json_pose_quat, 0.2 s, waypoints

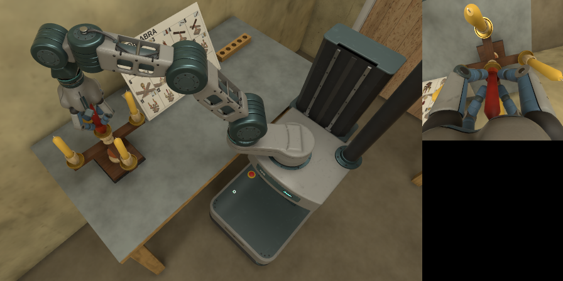R 490 -437 268, 0 0 -100, 52 -85 0, 32, tips 0 -26 158, 27 0 157, 0 25 158, -27 0 158. Base. Camera 595 137 938, -37 -36 -86, -71 71 1
{"arm": {"position": [0.490, -0.437, 0.268], "rotation": [0.001, 0.963, 0.271, 0.000], "gripper": 0.032, "thumb": [0.000, -0.026, 0.158], "index": [0.027, 0.000, 0.157], "middle": [0.000, 0.025, 0.158], "ring": [-0.027, 0.000, 0.158]}, "base": [0.000, 0.000, 0.000]}

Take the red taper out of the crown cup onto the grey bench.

{"arm": {"gripper": 0.022, "thumb": [0.000, -0.021, 0.158], "index": [0.022, 0.000, 0.157], "middle": [0.000, 0.019, 0.158], "ring": [-0.022, 0.000, 0.158]}}
